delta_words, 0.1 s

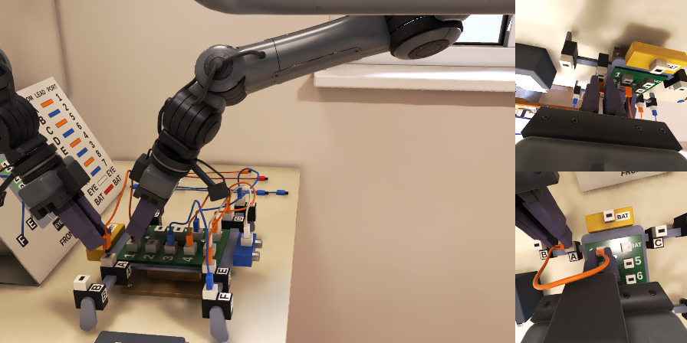R -193 393 717, -47 88 5, 11 0 99, 13. L -245 384 664, 53 85 -6, 11 0 99, 13. Base. Camera 504, 0 38 92, 100 0 0

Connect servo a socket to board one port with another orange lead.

R left 1 down 3 close 13 L left 1 down 3 tipaway 0 close 13
